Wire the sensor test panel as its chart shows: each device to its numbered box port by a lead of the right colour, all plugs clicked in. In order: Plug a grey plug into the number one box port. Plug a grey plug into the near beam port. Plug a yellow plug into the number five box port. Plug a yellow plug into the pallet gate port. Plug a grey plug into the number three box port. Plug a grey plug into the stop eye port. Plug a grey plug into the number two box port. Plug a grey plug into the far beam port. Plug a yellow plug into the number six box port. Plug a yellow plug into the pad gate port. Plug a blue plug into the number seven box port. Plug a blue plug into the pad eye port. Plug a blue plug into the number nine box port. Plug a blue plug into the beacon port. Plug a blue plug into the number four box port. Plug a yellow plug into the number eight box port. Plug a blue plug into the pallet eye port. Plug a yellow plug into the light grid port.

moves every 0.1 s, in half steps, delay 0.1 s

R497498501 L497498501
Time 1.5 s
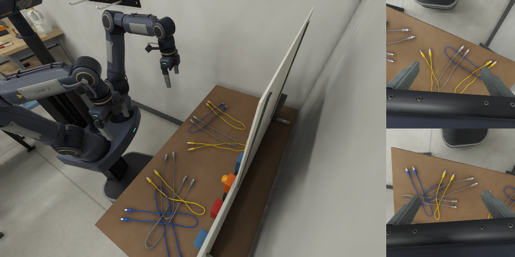C549 R424622359500600500525500597110e348569339 L469623436500600500525500597110e404569479

B502503497
B508511490
B517521481
B525530473
B531538465
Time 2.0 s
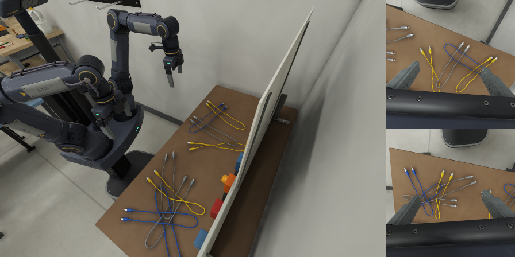C549 R430621362500600500531500595110e353569345 L481623436500600500531500595110e416569483

L503502503 B535542460
B539545457
R500500500 B539546456
B539546456
B535542460
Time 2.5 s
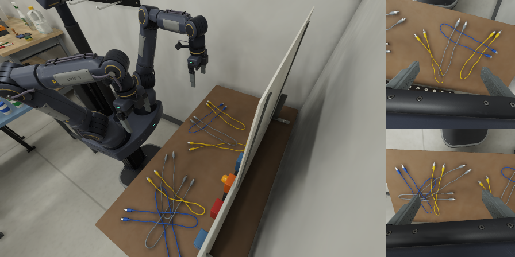C549 R448622368500600500546500589110e368569364 L509623432500600500546500589110e452569489

B529536467
B524529473
B515519483
B507509492
hold
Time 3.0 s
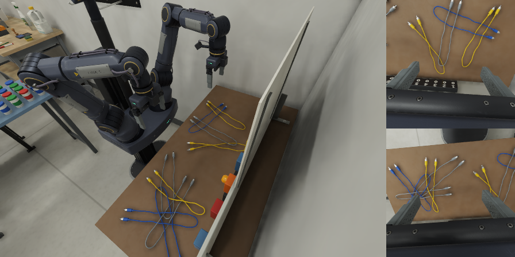C549 R455621370500600500552500585110e377569373 L521623429500600500552500585110e472569490

hold
hold
hold
hold
hold
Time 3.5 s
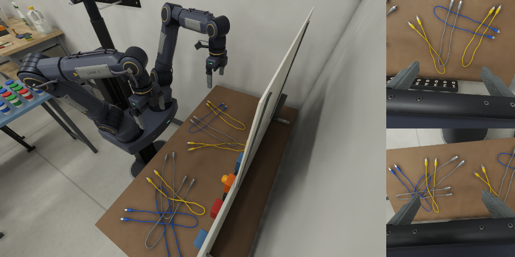C549 R455622369500600500552500585110e377569373 L521623429500600500552500585110e472569490

hold
R493506486499494497500 L495506502499492497460
R485514468497486497500 L492516503497482497460
R476522449498480495500 L490520504498476495460
R469528433497474492500 L489522506498472495500
R466532425495470491500 L489526506497470492460
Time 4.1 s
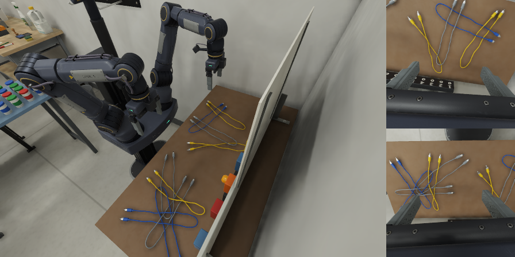C549 R452625361503600499542500591110e371569374 L520627430503600499540500592099e470568493

R462536419496466490500 L488530508497466492460
R462536419498466490500 L486530507497464492460
R463536417498466490500 L485532509499462491460
R465536418496466490500 L487532510499464491469
R464534420498466488500 L487530510499464491500
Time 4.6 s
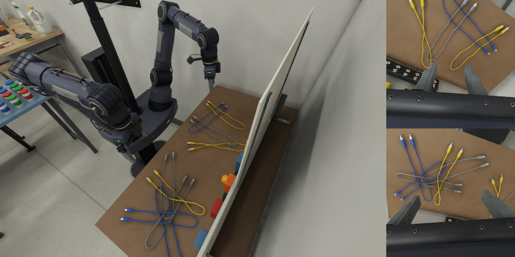C549 R442636338513599499511499599110e367570378 L517636432511599500507500600034e466568497

R462536419498466488500 L487532510499462491500
R464536420498466488500 L485530509501464492500
R464534420499466491500 L487530510501466492500
R465534423501466492500 L487532510501464492500
R467532428502468490500 L486532512503464493500
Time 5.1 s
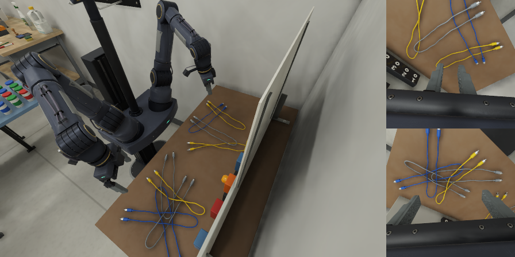C549 R431647314523597507476499597110e376569373 L513646434519598506469500595025e465568497

R467530432500472489500 L486532512504464491500
R474522453500478494500 L485530511504464491500
R483514469500484496500 L484530513503462493500
R493506486 L486530514505464493500
L486530514505464493500
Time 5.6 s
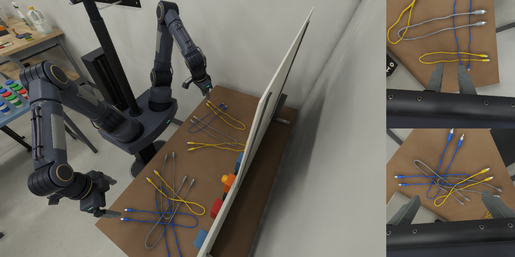C549 R425653301527595512459500591110e385571364 L509654437522596517439500579025e466567492

L484532513505464493500
L484532513506464496500
L484532513506462496500
L485530511507464494500
L482530512509464495500
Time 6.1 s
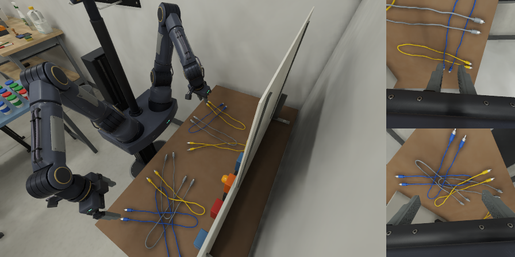C549 R425653301527596512459500591110e385571364 L506663439519594529417500555025e469568484

L482530512508464497500
L482532512508464497500
L482532512508464497500
L482532512507464499500
L482532512507464499500
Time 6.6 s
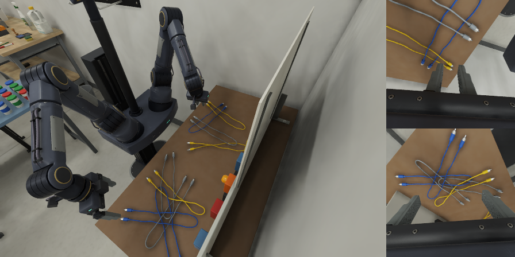C549 R425653301527596512459500591110e385571364 L501671442510590542403500524025e472570473

L482532512507462499500
L482530512507464499500
L480530511508464501500
L481530509508464501500e511514459
L481530509508464501500e499514450
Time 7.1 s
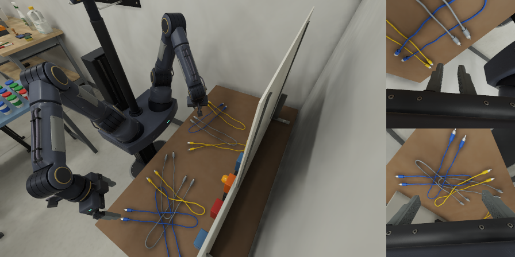C549 R425653301527596512459500591110e385571364 L496681445492586550401500485025e476573463

L479530509508464501500e492514447
L479530509507464503500e490518446
L479532509507464503500e491520444
L482530508507464503500e494522446
L482530508507464505500e496524446
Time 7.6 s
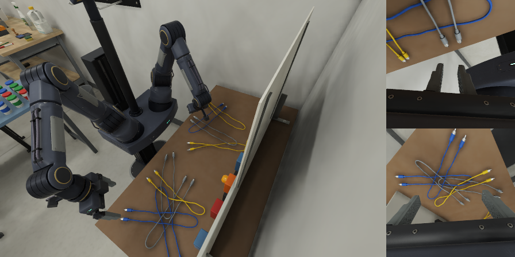C549 R425653301527596512459500591110e385571364 L490690447472581551413500452025e473578447

L482530508505468504500e500528452
L482532506505470504500e505528457
L487532505503478503500e504530458
L494532504501488503500e501528461
L497520503500494500500
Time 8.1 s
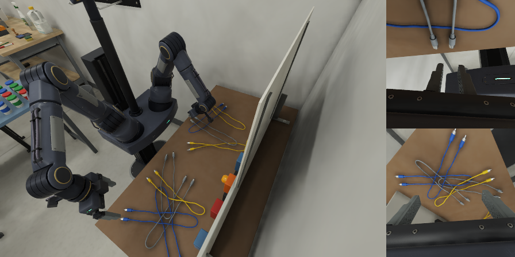C549 R425653301527596512459500591110e385571364 L487699448458578546426500433025e474586435

hold
L498498504500500500500
hold
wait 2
R498496504
hold
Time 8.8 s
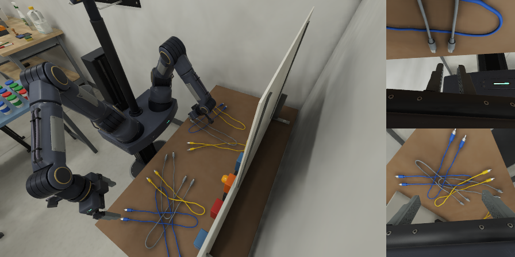C549 R425653301527596512459500591110e385571364 L486700448458578546427500432025e474586435

R500496504
hold
hold
R498498504
L500508504e498508488
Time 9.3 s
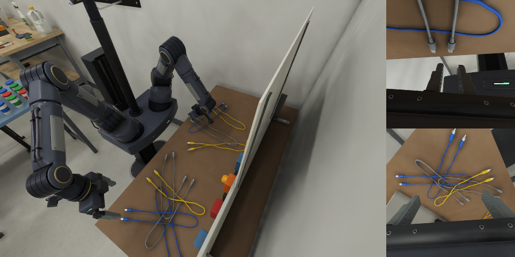C549 R425652301527596512459500591110e384571365 L486700448458578546427500432025e474586435

L500526504e499522471
L501538503e499534461
L502542501e498540458
L501538503e499534465
L498528504e505524478
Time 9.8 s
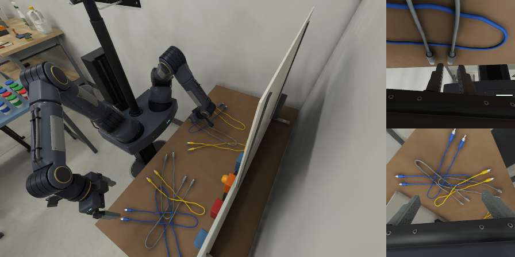C549 R425652301527596512459500591110e384571365 L487710448457578546427500432025e474595425

L499516502e506512492
L499510502e503506497
Le501502498
hold
hold
L501500503498500499475
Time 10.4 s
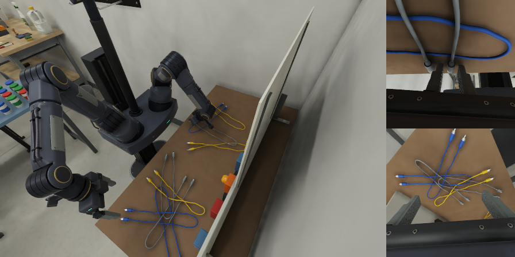C549 R425652302527596512459500591110e384571365 L487712448458578546427500432025e474597424

hold
hold
hold
hold
hold
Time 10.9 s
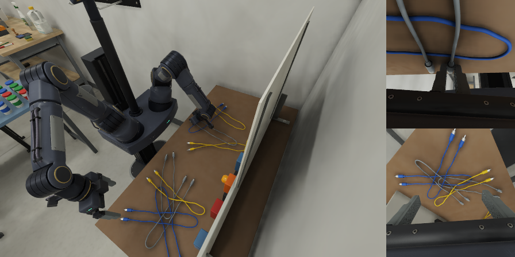C549 R425652302527596512459500591110e384571365 L487712448458579545427500432013e475597424

hold
hold
hold
L499480502e480492496
L502460501500502500500e463484495
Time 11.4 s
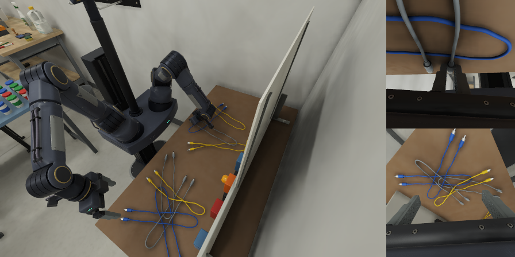C549 R425652302527596512459500591110e384571365 L487710448458579545427500432013e473596424

L512452498500514500500
L523458497502526501500
L532474496502534501500
L535488495500538500500
L533496494500538500500
